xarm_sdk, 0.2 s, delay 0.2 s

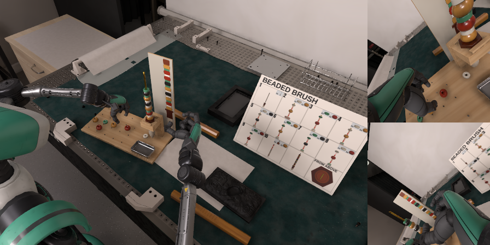R 568 -155 1076, 13 99 0, 99 -13 0, 28, tips 16 17 107, 16 77 108, 6 44 74, -10 40 66, -22 39 60. L 555 152 886, 0 0 -100, -99 -13 0, 23, tips 15 -21 124, 15 -73 125, 6 -44 75, -10 -41 66, -22 -39 60. Base. Camera 116 -598 1706, 52 47 -72, 66 -75 -1
right.set_servo_cartesian([567.8, -154.6, 1075.9, -1.9, -89.9, -95.5])
right.set_gripper_position(249)
right.move_thumb(15.7, 17.1, 106.7)
right.move_index(16.4, 76.7, 107.8)
right.move_middle(6.5, 43.9, 74.4)
right.move_ring(-10.2, 40.1, 65.7)
right.move_little(-21.6, 38.7, 59.6)
left.set_servo_cartesian([554.7, 152.4, 886.2, -179.9, 0.0, -82.3])
left.set_gripper_position(201)
left.move_thumb(15.1, -20.6, 124.2)
left.move_index(15.4, -73.0, 125.1)
left.move_middle(6.4, -43.5, 74.6)
left.move_ring(-10.2, -40.6, 66.1)
left.move_little(-21.6, -39.2, 59.8)
base.move(0.0, 0.0, 0.0)

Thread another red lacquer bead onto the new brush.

right.set_servo_cartesian([567.9, -154.6, 1075.7, -36.9, -89.9, -60.5])
right.move_thumb(15.6, 17.1, 106.7)
right.move_index(16.9, 76.9, 107.9)
right.move_middle(6.5, 43.9, 73.7)
right.move_ring(-10.2, 40.1, 65.8)
right.move_little(-21.4, 38.8, 59.7)
left.set_servo_cartesian([559.5, 137.0, 867.1, -179.9, 0.0, -82.3])
left.set_gripper_position(203)
left.move_thumb(15.4, -20.2, 124.0)
left.move_index(15.5, -73.4, 124.8)
left.move_middle(6.3, -43.0, 74.3)
left.move_little(-21.4, -38.5, 59.3)
base.move(0.0, 0.1, 0.0)
